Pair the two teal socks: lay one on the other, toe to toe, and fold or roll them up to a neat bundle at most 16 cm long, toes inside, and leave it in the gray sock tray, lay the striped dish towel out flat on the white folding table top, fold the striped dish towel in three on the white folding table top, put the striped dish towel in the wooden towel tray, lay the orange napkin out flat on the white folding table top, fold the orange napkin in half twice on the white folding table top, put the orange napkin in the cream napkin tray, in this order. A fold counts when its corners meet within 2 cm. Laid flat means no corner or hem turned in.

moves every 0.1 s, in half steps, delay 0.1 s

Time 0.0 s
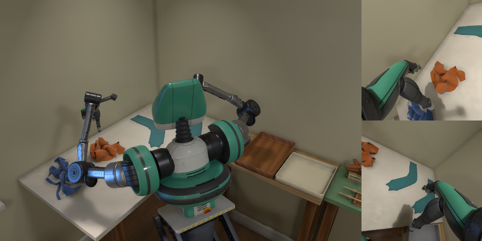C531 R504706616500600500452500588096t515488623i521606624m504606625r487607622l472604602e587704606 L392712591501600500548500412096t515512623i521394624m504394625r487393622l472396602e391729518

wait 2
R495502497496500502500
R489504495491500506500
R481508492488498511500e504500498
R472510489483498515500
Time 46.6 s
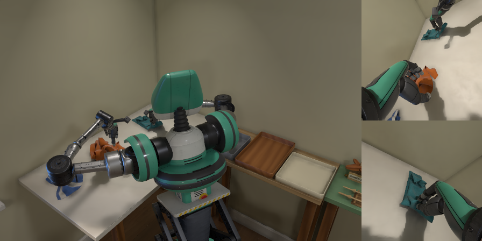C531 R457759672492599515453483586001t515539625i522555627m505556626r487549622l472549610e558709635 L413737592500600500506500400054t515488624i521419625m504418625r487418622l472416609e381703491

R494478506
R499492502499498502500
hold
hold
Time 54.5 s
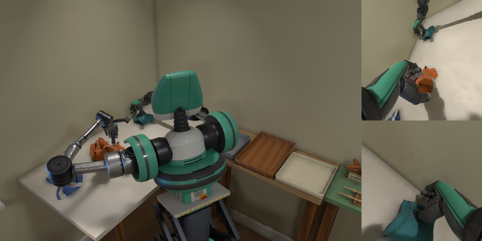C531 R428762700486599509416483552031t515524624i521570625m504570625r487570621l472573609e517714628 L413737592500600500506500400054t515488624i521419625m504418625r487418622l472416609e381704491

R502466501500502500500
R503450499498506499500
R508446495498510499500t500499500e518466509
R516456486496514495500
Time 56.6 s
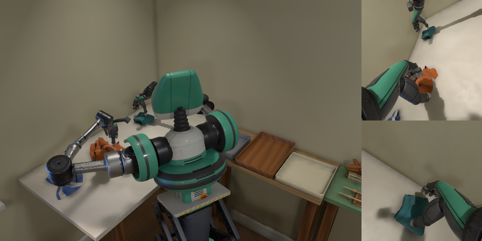C531 R436752694500600500425500566092t515494624i521600625m504600625r487599621l472600604e525705631 L413737592500600500506500400054t515488624i521419625m504418625r487418622l472416609e381703491

Rr500506500
hold
hold
hold
R500514500
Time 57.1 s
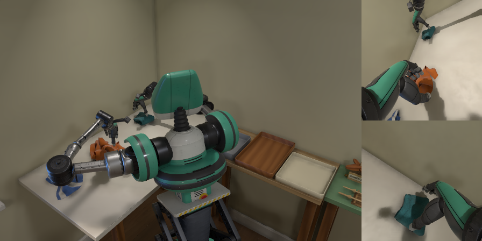C531 R436752694500600499425500566096t515488623i521604625m504607626r487607622l472604602e525706631 L413737592500600500506500400054t515488624i521419625m504418625r487418622l472416609e381703491

R502530501
R502540501501502498500
R502538501
R501538498
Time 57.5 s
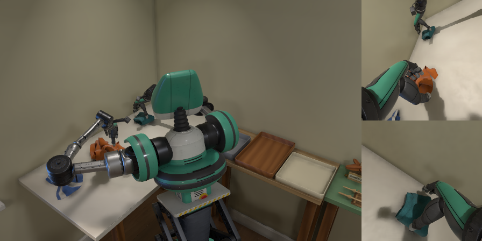C531 R436759694501600500425501567096t515488623i521604625m504607626r487607622l472604602e524709631 L413737592500600500506500400054t515488624i521419625m504418625r487418622l472416609e381703491

R501534498
R500522500
hold
hold
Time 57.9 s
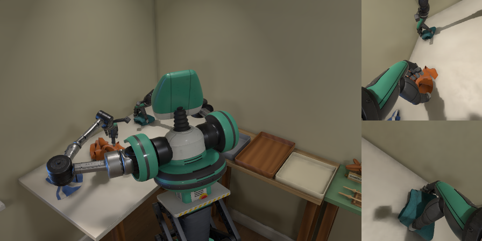C531 R436765694501600500425501567096t515487623i521604625m504607626r487607622l472604602e524711630 L413737592500600500506500400054t515488624i521419625m504418625r487418622l472416609e381703491

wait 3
R502502501
R500504500
R500504500
R501504498
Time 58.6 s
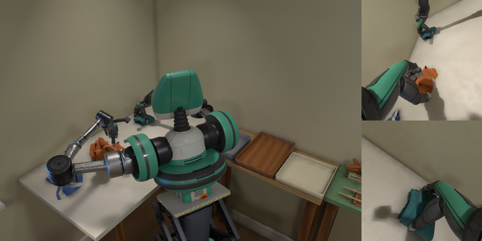C531 R436765694501600500426501567096t515487623i521604625m504607626r487607622l472604602e524712630 L413737592500600500506500400054t515488624i521419625m504418625r487418622l472416609e381703491

R501504498
R500504500
R500504500t500501500
R500504500
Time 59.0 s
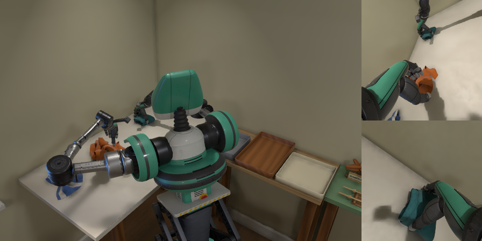C531 R436766694501600500426501567096t515487623i521604625m504607626r487607622l472604602e524712630 L413737592500600500506500400054t515488624i521419625m504418625r487418622l472416609e381703491

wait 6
Rt501501500
Rt501502500
hold
Rt500503500
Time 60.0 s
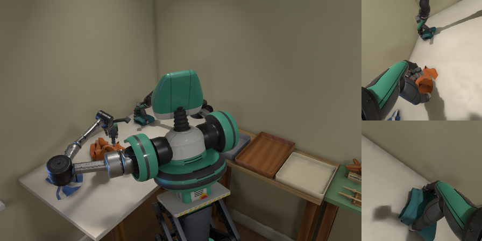C531 R436766694501600500426501567096t516489622i521604625m504607626r487607622l472604602e524712630 L413737592500600500506500400054t515488624i521419625m504418625r487418622l472416609e381703491

Rt500503501
hold
Rt500502501
hold
Rt500501500
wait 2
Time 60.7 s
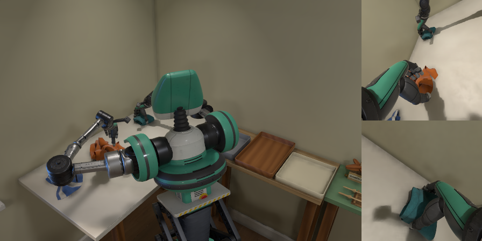C531 R436766694501600500426501567096t516491623i521604625m504607626r487607622l472604602e524712630 L413737592500600500506500400054t515488624i521419625m504418625r487418622l472416609e381703491

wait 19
Rt499501500
hold
hold
Rt500501500
hold
hold
hold
hold
hold
Rt501501501
hold
hold
hold
hold
hold
hold
hold
hold
hold
hold
hold
hold
hold
hold
Rt500500499
hold
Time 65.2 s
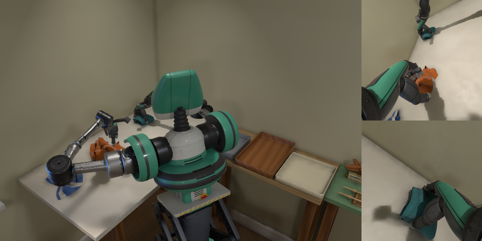C531 R436766694501600500425501567096t516492624i521604625m504607626r487607622l472604602e524712630 L413737592500600500506500400054t515488624i521419625m504418625r487418622l472416609e381703491

hold
Rt499500500
Rt499501501
Rt500499501
Rt500498501
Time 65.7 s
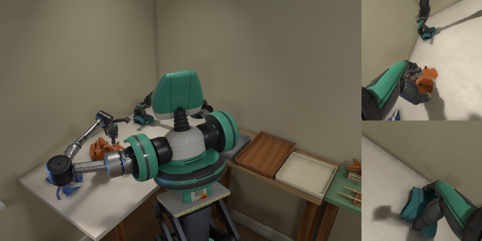C531 R436767694501600500425501567096t515492623i521604625m504607626r487607622l472604602e524712630 L413737592500600500506500400054t515488624i521419625m504418625r487418622l472416609e381703491

R500502500t500496499
Rt500497499
R500502500
R500502500t500499500
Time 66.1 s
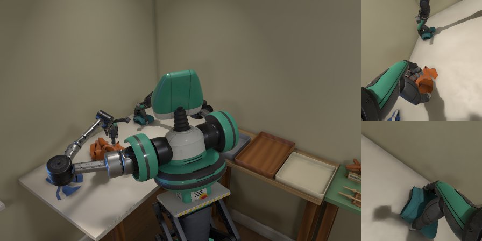C531 R436767694501600500426501567096t515488623i521604625m504607626r487607622l472604602e524713630 L413737592500600500506500400054t515488624i521419625m504418625r487418622l472416609e381703491

R501504498
hold
R500504500
hold
hold
